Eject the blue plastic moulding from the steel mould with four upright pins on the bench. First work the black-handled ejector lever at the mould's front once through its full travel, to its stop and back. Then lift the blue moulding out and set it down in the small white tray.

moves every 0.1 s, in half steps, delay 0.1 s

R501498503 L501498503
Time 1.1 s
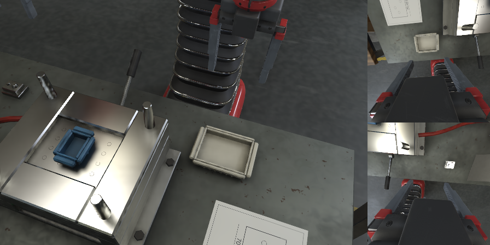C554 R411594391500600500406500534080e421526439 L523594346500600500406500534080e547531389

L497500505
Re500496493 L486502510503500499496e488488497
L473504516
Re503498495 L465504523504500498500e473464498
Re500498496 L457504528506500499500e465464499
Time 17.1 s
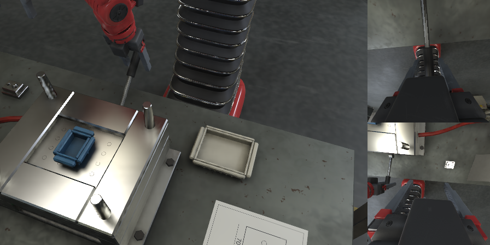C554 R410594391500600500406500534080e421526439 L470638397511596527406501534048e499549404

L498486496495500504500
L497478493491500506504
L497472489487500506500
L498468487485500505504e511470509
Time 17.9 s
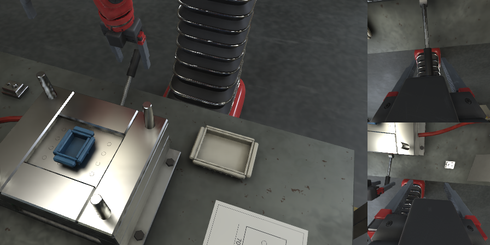C554 R410594391500600500406500534080e421526439 L468630392505599513406500534064e504541407

L491460466478500510500e520490510
L488458459475500510504e521496511
Re503500492 L485458456475500510500e520502510
Re503500492 L485460453475500510504e514502508
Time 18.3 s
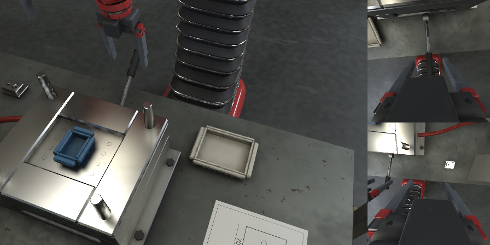C554 R411594391500600500406500534080e421525439 L466623385500600499406501534072e507539409

L481466451475500510500e503484507
Re500502496 L481470448475500510504e491460506
L480470441473500509500e483446508
L479472435472500511500e482458506
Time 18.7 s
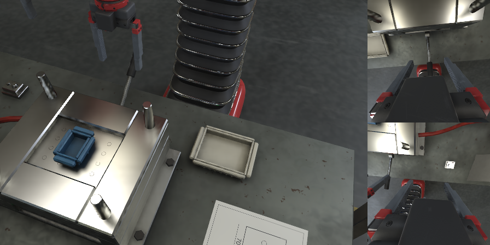C554 R410593391500600500406500534080e421525439 L463619377495599487406500534080e507534411

L480476434470500510500e489478507
L479480431469500512500e492498502
L478486432469500512500e494510501
L478490432469500512500e497522498
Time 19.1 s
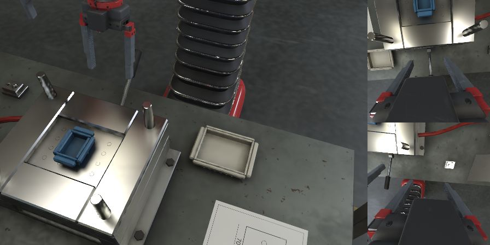C554 R411594391500600500406500533080e421526439 L459615366490595471406500534080e506532411

L477494434469500512500e495528497
L478498437472500511500e495536492
L480502441472500511500e494538494
L479504442472500511500e496542495
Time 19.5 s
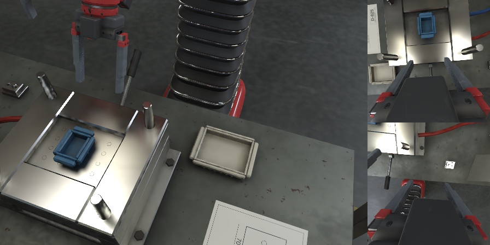C554 R410594391500600500406500534080e421526439 L455614355485589456406500534080e505537411

L483506445475500510500e495542492
L484508450476500509500e494542494
L485510453478500510500e488534493
L488512455479500508500e488530493
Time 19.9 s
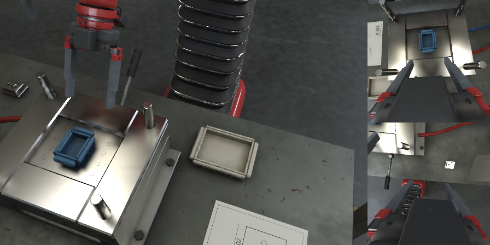C554 R411594391500600500406500534080e421526439 L451615345480581444406500533080e504543410

L490512463481500507500e485528493
L488510469482500506500
L492508474485500505500
L495508478488500504500
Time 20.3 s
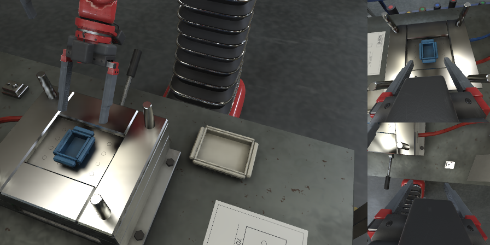C554 R410594391500600500406500534080e421526439 L449618338478574436406500533080e502547409

hold
hold
hold
hold
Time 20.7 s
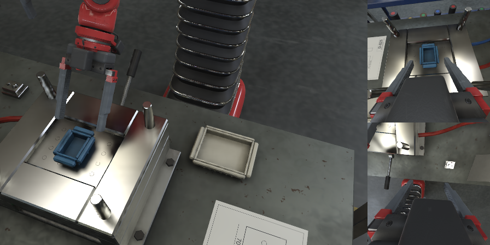C554 R410594391500600500406500534080e421526439 L448619336477571433406500533080e502550409

L500504496
L499512490
L496520483
L494526480
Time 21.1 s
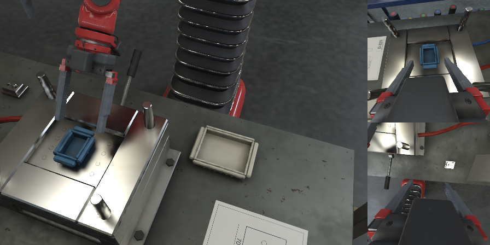C554 R411594391500600500406500534080e421526439 L448620335477571433406500533080e501552408

L492526474
L494526472
L494526475
L495526481
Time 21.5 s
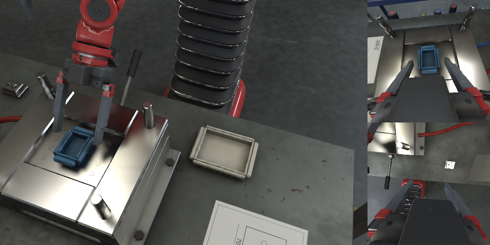C554 R410594391500600500406500533080e421526439 L446626330477571434406500533080e497557406

L497520486
L500510488
L501502494
hold
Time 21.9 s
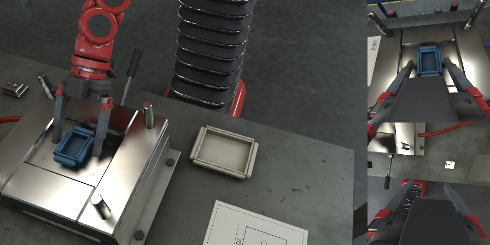C554 R410594391500600500406500534080e421526439 L445629327477571434406500533080e495561406

hold
L505496503499500502493
hold
L505496503500500500493
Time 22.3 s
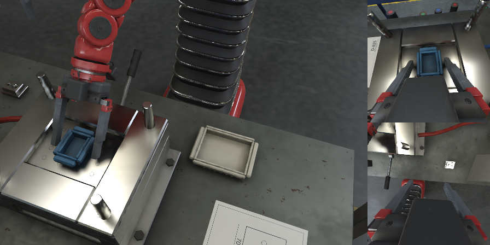C554 R410594391500600500406500534080e421526439 L445629327476571433406500533073e495561406

L504496505500500500493
hold
L504496505500500500493
hold
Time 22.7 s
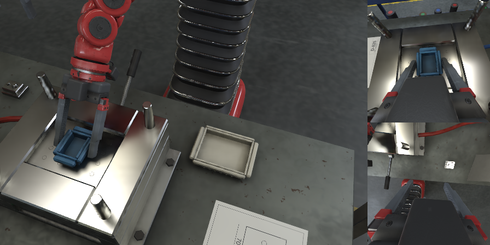C554 R410594391500600500406500534080e421526439 L445629327477571433406500533059e495561406

L505498503500500500493
hold
L504496505500500500493
hold
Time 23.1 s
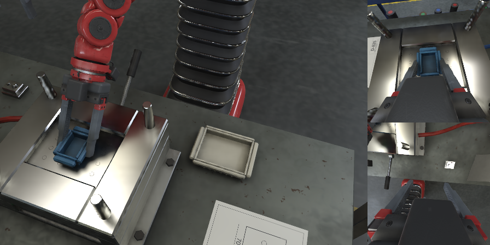C554 R410594391500600500406500533080e421526439 L445629327477571433406500533046e494561406

L504496505500500500493
hold
L505496503499500502493
L505496503500500500504
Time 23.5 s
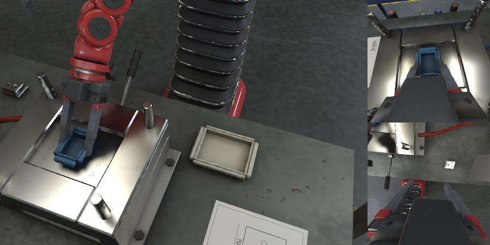C554 R410594391500600500406500534080e421526439 L445629327477571433406500533044e494561406

hold
hold
L506496506
hold
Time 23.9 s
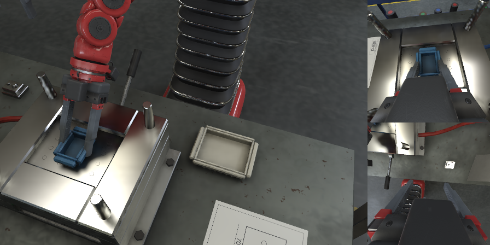C554 R410594391500600500406500534080e421526439 L445629327477571433406500533044e494561406

hold
hold
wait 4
L506496506
hold
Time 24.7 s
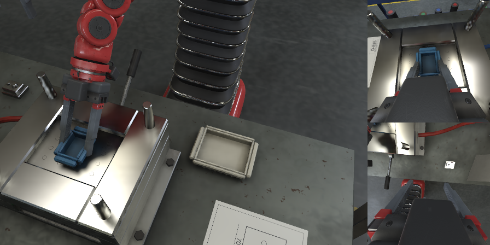C554 R410594391500600500406500533080e421526439 L445629327477571433406500533044e494561406

hold
hold
L508490503
L508486503
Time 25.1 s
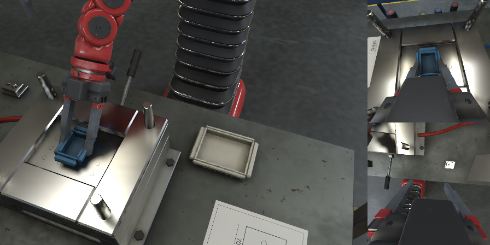C554 R410594391500600500406500534080e421526439 L445629327477571433406500533044e495561406

L507478504
L503472507
L502466508
L505464508
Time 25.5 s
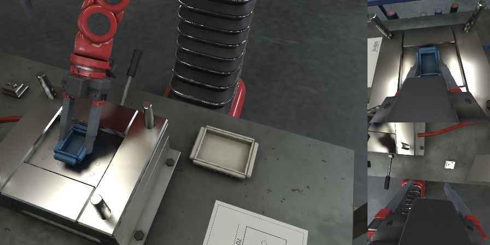C554 R410594391500600500406500534080e421526439 L445625327477571433406500533044e495557405

L506466509
L507468507
L506462509
L508458510
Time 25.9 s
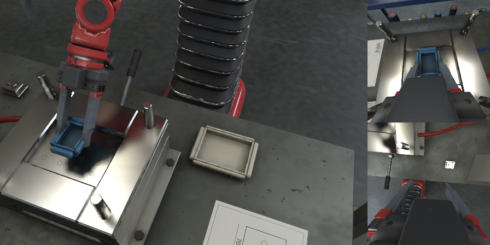C554 R410594391500600500406500534080e421526439 L446620328477571433406500533044e496550405

L509456515500500500500e511460502
L511452516e521472504
L513448520e526482507
L517448522e535490508
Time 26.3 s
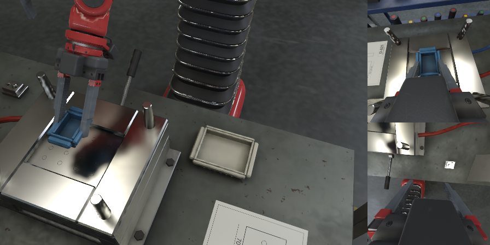C554 R410594391500600500406500533080e421526439 L447613330477570433406501533044e499544406

Re499498497 L521448527e545500511
Re499498497 L524448529e546506512
Re499498497 L522456525e539506510
L517470518
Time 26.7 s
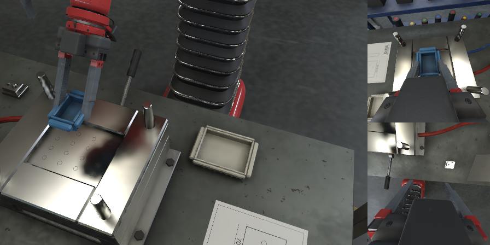C554 R410594391500600500406500534080e421526439 L450604335477571433406500533044e506544409

L514482511
L510488511
Re500498496 L485474517498506503500e501508506
Re499498497 L445450525496514507500e484534518
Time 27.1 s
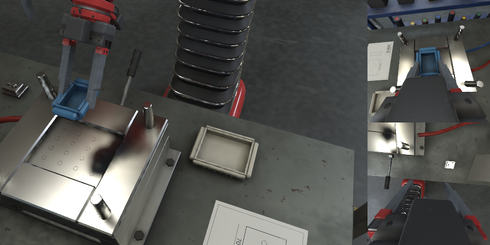C554 R411594391500600500406500533080e421526439 L452602336477571433406500533044e509543410

L437438522492516509500e471566531
Re500500496 L479462511494506506500e466594543
L554506496499490497500e472608553
L600530501504484493500e476604565
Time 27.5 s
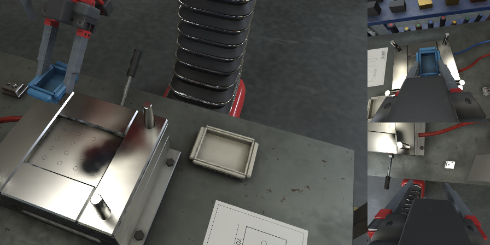C554 R410594391500600500406500534080e421525439 L445594339470568433408497539044e504555416

L607520517505486492500e474580573
L593496529e473550570
L581482536e472532560
L577480536e478526550
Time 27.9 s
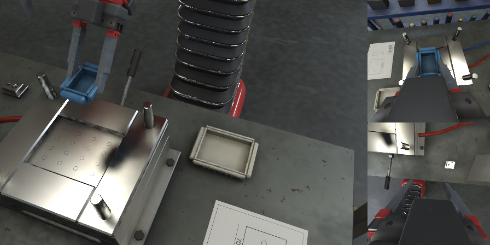C554 R411593391500600500406500534080e421526439 L461595342474570434406498535044e501566428

L578482534
L582488527
L587498523
L591504516
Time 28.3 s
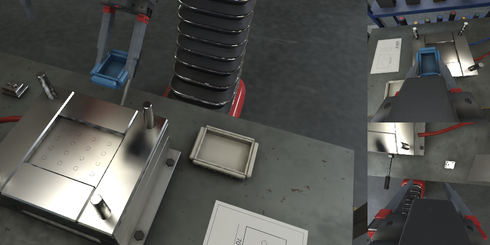C554 R410594391500600500406500533080e421526439 L474593347475570433406499534044e500568436

L593508513
L592518510
L592522507
L591526505
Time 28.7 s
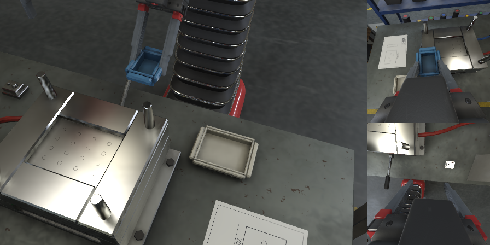C554 R410594391500600500406500534080e421526439 L488596349476570433406499534044e503571438

L589530501
L588538498
L584542493
L580546493
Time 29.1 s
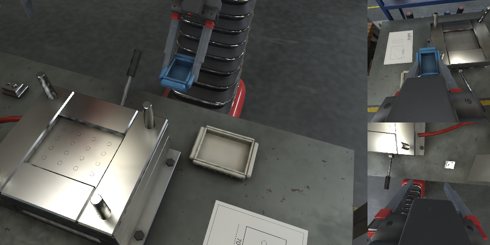C554 R411594391500600500406500533080e421526439 L501601349476570433406500534044e509575438

L576552491
L571558492
L564562492
L556564493
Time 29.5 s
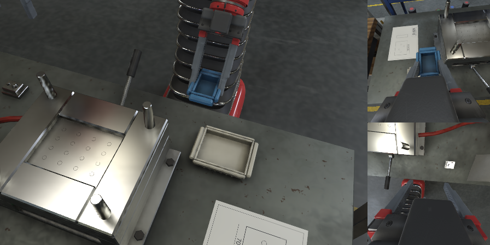C554 R411594391500600500406500534080e421526439 L514611347476571433406500534044e516582436

L551568494e534534498
L545568492
L539568494
L531570496
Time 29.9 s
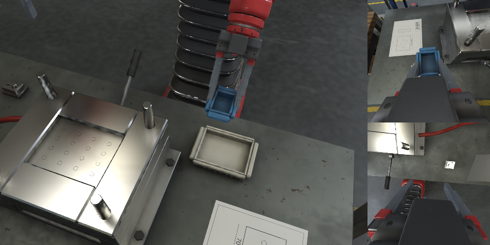C554 R411594391500600500406500534080e421526439 L521622346476571433406500534044e522588436

L524568499
L520564498
L517564499
L512564500
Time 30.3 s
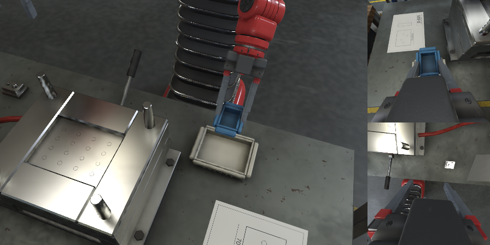C554 R411594391500600500406500534080e421526439 L525633345476571433406500533044e526594437

L510560499
L507556500
L503554502
L505546503
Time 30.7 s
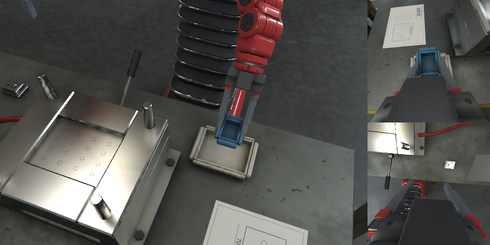C554 R411594391500600500406500534080e421526439 L526644344476571434406500534044e529600438

L503540502
L501536503
L499532502
L502522501
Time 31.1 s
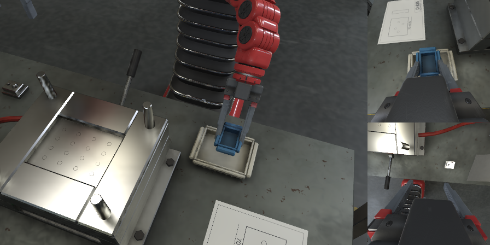C554 R411594391500600500406500534080e421526439 L526652344476571434406500534044e531603438

hold
hold
hold
hold
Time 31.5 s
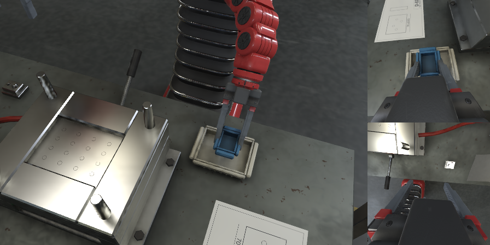C554 R411594391500600500406500534080e421526439 L527653344476571433406500533044e531604439

hold
L500498500
L498498499
L498498499
hold
L500498500
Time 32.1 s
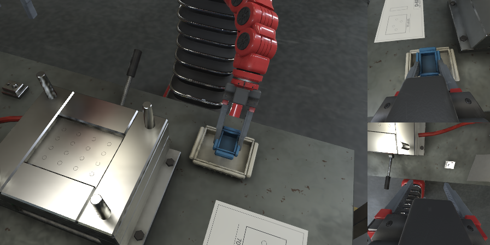C554 R411594391500600500406500534080e421526439 L526653344476571433406500533044e531604438

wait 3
L501504503
L501512503
L501520503
L502524501
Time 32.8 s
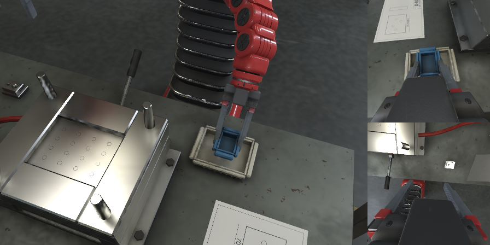C554 R411594391500600500406500534080e421526439 L526655344476571433406500533044e531605438

L502522501
L502518501
L503514502
L503514502
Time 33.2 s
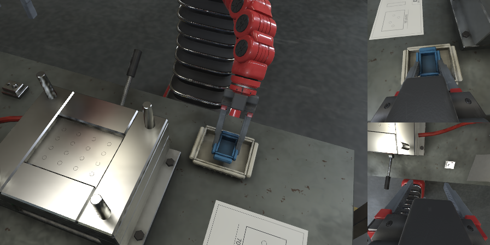C554 R411594391500600500406500534080e421526439 L526659344476571433406500534044e532607438

L501512503
L501508503
L501504503
hold
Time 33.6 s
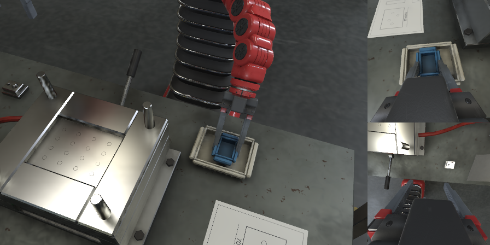C554 R411594391500600500406500534080e421526439 L526661344476571433406500533044e533608439

hold
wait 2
L501500503500500500526
hold
hold
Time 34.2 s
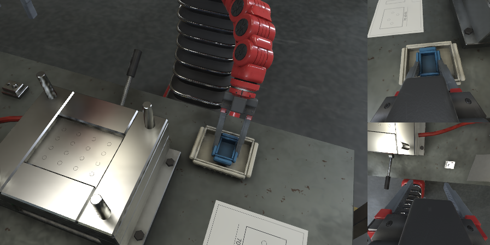C554 R411594391500600500406500534080e421526439 L526661344476571433406500533055e533608439

hold
hold
hold
L502492501e496490495
L502482504
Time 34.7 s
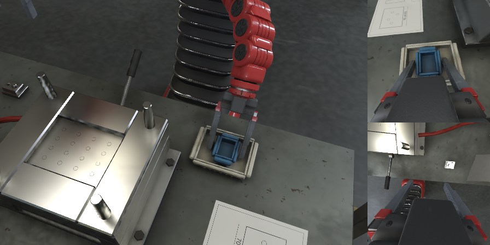C554 R411594391500600500406500534080e421526439 L526661344476571433406500533070e533608439

L503470507503500499500
L505460510
L507450511503500499510
L509444512503500499500
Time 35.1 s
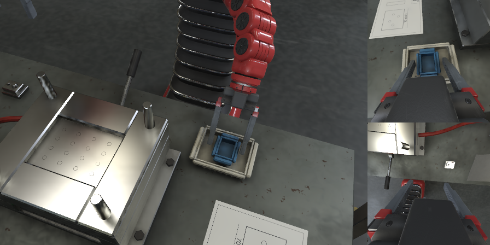C554 R411594391500600500406500534080e421526439 L527655346477572434406500534070e531604439

L507440516504500498500
L509434520504500498500
L509432524504500498500
L511432528504500498500
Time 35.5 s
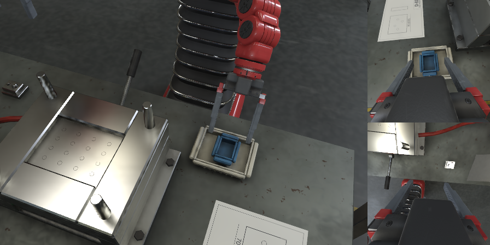C554 R411594391500600500406500533080e421526439 L528644349477573436406500534080e528599440

L512436531506500499500
L514438530506498499500
L511444528506500499500e487468499
L512446526504500498500
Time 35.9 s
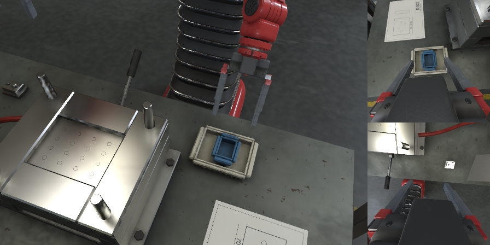C554 R411594391500600500406500534080e421526439 L529636354478575438406500533080e526594441

L510452522504500498500
L512458519
L508470514503500499500
hold
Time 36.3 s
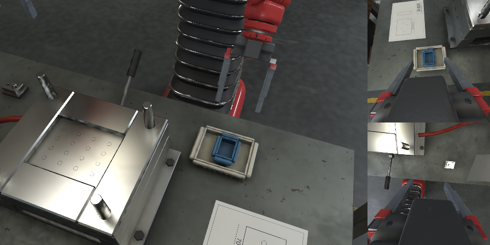C554 R411594391500600500406500533080e421526439 L530629357478576439406500534080e524591442

hold
hold
hold
hold
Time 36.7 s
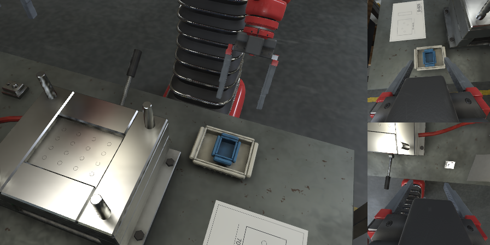C554 R411594391500600500406500534080e421526439 L531628357479577439406500534080e524590441

hold
hold
hold
hold
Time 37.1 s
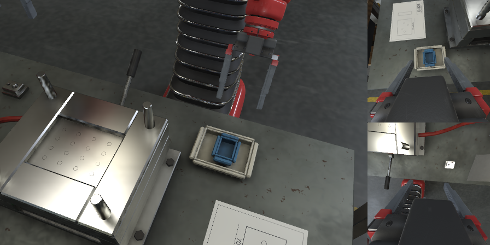C554 R411594391500600500406500534080e421526439 L531628357479577439406500534080e524590441

hold
hold
hold
hold
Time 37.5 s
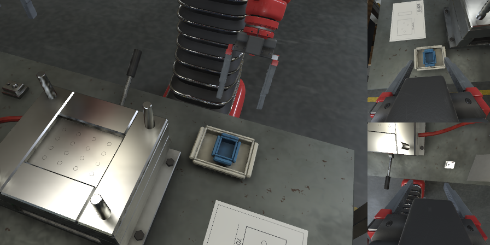C554 R411594391500600500406500534080e421526439 L531628357479577439406500534080e524590441

done
